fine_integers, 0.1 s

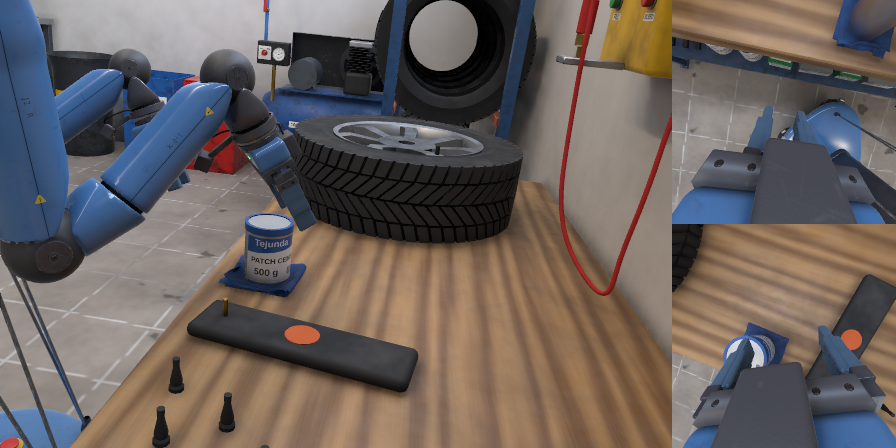R 464 -244 156, 47 -15 -87, -29 -96 1, 94. L 416 98 107, 29 -29 -91, -71 -71 0, 32. Camera -23 -949 454, 59 73 -35, 79 -60 9
46377,-24421,15587,29304,-4230,7696,9374,41645,9753,10683,27050,-11223,5814,3169

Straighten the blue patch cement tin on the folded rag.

46697,-20197,15012,29529,-4014,7391,9400,41648,9728,10680,27047,-11220,5812,3169
